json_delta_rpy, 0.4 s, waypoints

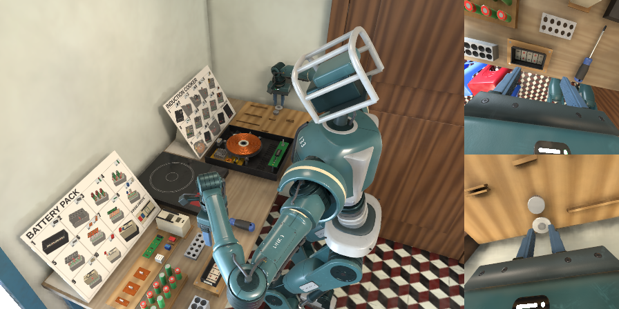R 425 -675 850, 0 -14 -99, 100 1 0, 28. L 312 313 970, 0 -1 -100, 1 -100 1, 80. Base. Camera -57 912 1856, 34 -69 -64, -91 -41 -4

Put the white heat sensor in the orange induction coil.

{"right": {"position": {"x": 0.2, "y": -3.0, "z": -19.3}, "rotation": {"roll": 0.2, "pitch": 0.0, "yaw": -0.6}}, "left": {"position": {"x": -0.3, "y": 0.0, "z": -0.2}, "rotation": {"roll": -0.4, "pitch": -0.2, "yaw": -0.7}}, "base": {"forward": 0.1, "left": -0.1, "turn_left": 0.0}}
